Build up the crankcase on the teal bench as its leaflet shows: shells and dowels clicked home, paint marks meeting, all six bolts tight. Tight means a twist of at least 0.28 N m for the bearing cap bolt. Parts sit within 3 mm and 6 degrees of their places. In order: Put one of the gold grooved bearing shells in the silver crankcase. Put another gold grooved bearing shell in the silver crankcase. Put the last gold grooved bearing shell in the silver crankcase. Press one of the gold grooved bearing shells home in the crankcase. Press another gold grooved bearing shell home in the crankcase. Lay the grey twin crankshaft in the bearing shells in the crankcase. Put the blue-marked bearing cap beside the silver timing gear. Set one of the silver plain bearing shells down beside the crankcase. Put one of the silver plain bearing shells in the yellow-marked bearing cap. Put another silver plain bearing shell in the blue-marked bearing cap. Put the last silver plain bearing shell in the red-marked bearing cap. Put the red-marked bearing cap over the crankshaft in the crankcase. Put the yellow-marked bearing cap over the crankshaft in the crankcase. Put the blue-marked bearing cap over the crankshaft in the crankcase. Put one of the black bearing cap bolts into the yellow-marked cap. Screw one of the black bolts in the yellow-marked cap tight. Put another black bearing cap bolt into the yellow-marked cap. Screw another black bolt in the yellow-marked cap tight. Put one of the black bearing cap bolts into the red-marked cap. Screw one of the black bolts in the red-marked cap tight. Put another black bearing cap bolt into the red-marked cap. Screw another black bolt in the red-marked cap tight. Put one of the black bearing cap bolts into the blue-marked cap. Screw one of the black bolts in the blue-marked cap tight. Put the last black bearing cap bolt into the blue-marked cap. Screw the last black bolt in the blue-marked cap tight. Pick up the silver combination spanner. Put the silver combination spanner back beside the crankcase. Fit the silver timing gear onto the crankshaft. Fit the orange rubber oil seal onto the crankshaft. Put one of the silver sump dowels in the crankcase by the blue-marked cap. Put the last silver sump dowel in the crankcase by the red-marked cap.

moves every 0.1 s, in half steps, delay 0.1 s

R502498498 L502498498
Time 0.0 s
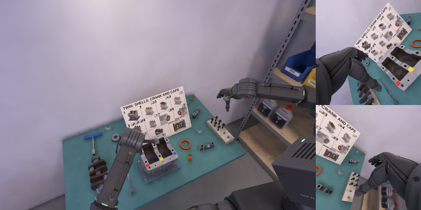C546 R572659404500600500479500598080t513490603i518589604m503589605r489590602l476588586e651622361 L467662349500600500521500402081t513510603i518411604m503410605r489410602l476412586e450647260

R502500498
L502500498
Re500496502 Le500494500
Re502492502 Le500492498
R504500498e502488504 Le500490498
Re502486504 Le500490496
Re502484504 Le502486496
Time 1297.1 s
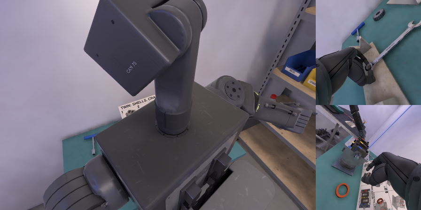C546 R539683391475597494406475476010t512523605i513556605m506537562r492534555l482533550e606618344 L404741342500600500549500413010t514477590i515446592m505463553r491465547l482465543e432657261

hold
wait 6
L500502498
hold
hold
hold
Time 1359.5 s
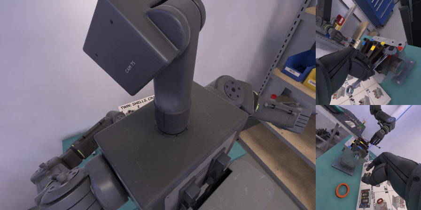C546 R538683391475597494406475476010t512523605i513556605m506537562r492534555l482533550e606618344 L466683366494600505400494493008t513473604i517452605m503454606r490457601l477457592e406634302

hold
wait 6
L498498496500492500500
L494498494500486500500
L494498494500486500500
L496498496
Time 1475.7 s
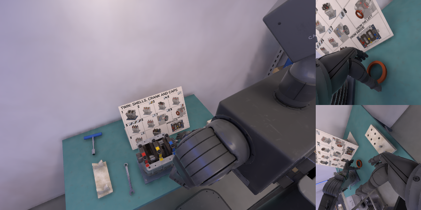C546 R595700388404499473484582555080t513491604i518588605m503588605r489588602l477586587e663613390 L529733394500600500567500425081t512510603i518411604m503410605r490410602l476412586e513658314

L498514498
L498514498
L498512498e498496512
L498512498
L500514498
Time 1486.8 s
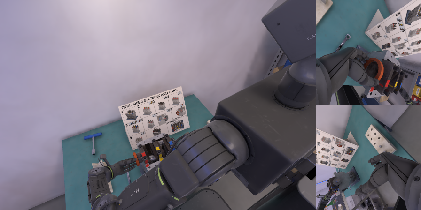C546 R595700388404499473484582555080t513491604i518588605m503588605r489588602l477586587e663613390 L457701349592503539522414454060t513497604i517425605m503426605r489432602l477430592e460634274

L512498504
L514498504
L516498506
L516498504
L514498504
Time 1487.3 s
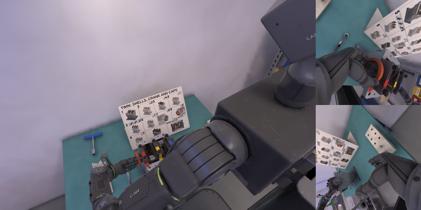C546 R595700387404499473484582555080t513491604i518588605m503588605r489588602l477586587e663613390 L459701350592504539523414454060t512497604i517424605m503425605r489432602l477430592e460634274

L512498502
L510498502
L510500502
L510500502
L510500502
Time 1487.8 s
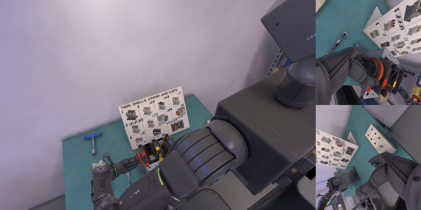C546 R595700387404499473484582555080t513491604i518588605m503588605r489588602l477586587e663613390 L461701351592503539522414454060t512497604i517424605m503425605r489432602l477430592e461635273

hold
L506498502
L506498502
L506498502
L506498500
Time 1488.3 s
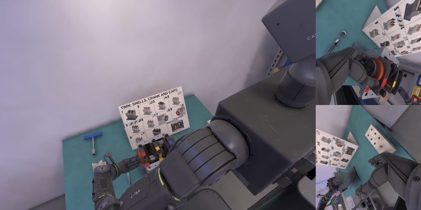C546 R595700387404499473484582555080t513491604i518588605m503588605r489588602l477586587e663613390 L462701351592503539522414454060t512497604i517425605m503425605r489432602l477430592e461635273

L508498500
hold
hold
L502498498
hold
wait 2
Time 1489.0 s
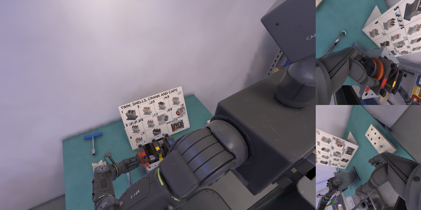C546 R595700387404499473484582555080t513491604i518588605m503588605r489588602l477586587e663613390 L462701351592503539522414454060t512497604i518424605m503425605r489432602l477430592e461635273

hold
hold
L504498500
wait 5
L504498500
L506498502
L508498502
hold
hold
hold
hold
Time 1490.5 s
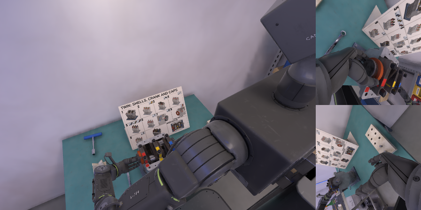C546 R595700387404500473484582555080t513491604i518588605m503588605r489588602l477586587e663613390 L462701351592503539522414454060t512497604i517424605m503425605r489432602l477430592e461635273

L508498502
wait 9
L506498500
hold
hold
hold
L502498500
hold
L504498500
Lt501484500m499506499
L502498498
hold
hold
hold
Lt501489500i500507500m500504499
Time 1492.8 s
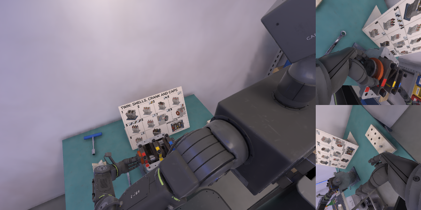C546 R595700388404499473484582555080t513491604i518588605m503588605r489588602l477586587e663613390 L462701351592503539522414454060t512497604i517424605m502425605r489432602l477430592e461635273

Lt500497500i500502500m500501500r500501500
Lt500501500i500499500m500499500r500499500l500499500
Lt500501500i500499500m500499500r500498500l500498500
Lt500502500i500498500m500498500r500497500
Lt500502500i500498500m500498500r500497500
Lt500506500i500495500m500494500r500492500l500495499
Lt500510499i500490499m500490500r500486500l500488496
L500500500t500510499m501490500r500484500l500489496
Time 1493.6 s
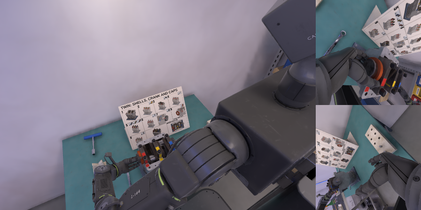C546 R595700387404499473484582555080t513491604i518588605m503588605r489588602l477586587e663613390 L462701351592503539522414454068t512501604i518420605m503421605r489427603l477426592e461635273

Lm501493500l500490495
Lt500502500i500498500r500494499
hold
hold
hold
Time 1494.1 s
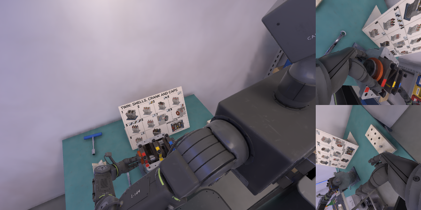C546 R595700388404499473484582555080t513491604i518588605m503588605r489588602l477586587e663613390 L462701351592503539522414454081t512511603i518410604m503410605r489410602l477413586e461635273

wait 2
L498498496
L492498492
L482498489
L472498485
L463498481
L459498479
